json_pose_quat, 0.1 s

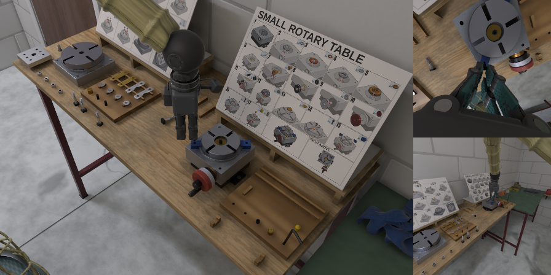R 657 -476 992, 0 1 -100, -76 -65 -1, 9. Base. Camera 181 -946 1650, 53 45 -71, 65 -76 0
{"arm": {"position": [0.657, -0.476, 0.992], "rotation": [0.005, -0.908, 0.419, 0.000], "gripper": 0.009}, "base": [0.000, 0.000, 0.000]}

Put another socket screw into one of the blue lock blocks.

{"arm": {"position": [0.657, -0.476, 0.988], "rotation": [0.005, -0.908, 0.420, 0.000], "gripper": 0.000}}
